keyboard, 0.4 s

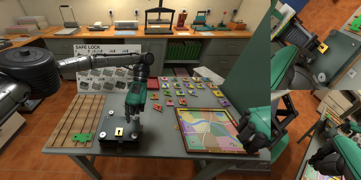R 287 305 123, 0 100 0, -100 0 8, 0, tips 15 51 122, 23 46 124, 5 40 119, -10 41 61, -21 40 55. L -17 392 314, 0 100 0, 32 0 95, 60, tips 15 4 124, 15 -98 126, 6 -43 74, -10 -40 66, -21 -39 59. Base. Head 6 34. Camera 1307, -1 65 76, 100 1 0

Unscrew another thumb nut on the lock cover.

R> thumb 0 -4 1 index 1 3 1 middle 1 2 1 little 0 0 -1 L> d8 f3 s5 e13 z2 thumb 0 1 0
